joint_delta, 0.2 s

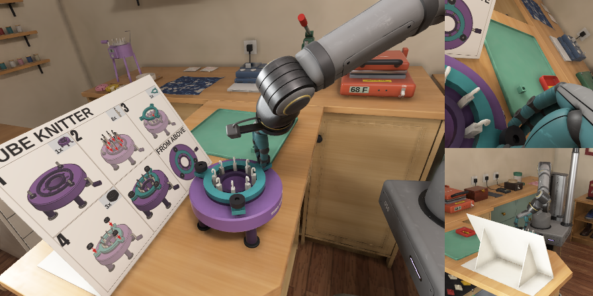R joints -4 9 12 107 -42 70 107, 458 0 120, 0 0 -100, 28 -96 0, 19, tips 15 24 104, 17 55 105, 3 56 106. Torso joints 539. Base. Camera 419 448 425, 23 -82 -52, -97 -20 -11

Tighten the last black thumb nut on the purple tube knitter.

R478607478360565681694485t500518494i499489497m500492497 B500500500
